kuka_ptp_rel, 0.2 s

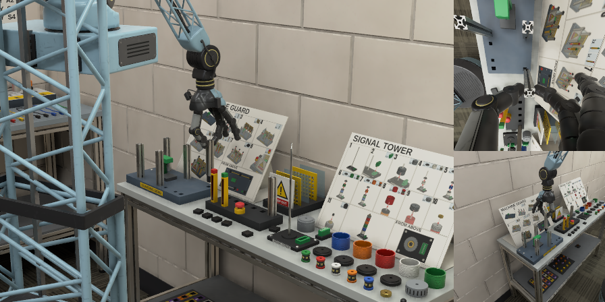R joints -25 74 -24 83 44 29 0, 800 107 187, 7 -4 -100, 93 -36 8, 14, tips 0 -20 175, 30 95 176, 0 17 177, -30 95 176. Torso joints 851. Camera -1179 -1018 802, 85 45 -28, 47 -88 0

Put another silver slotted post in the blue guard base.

PTP_REL {A1 0.21, A2 0.87, A3 0.62, A4 -0.20, A5 0.20, A6 -0.89, A7 -0.13}
GRIP(0.0)
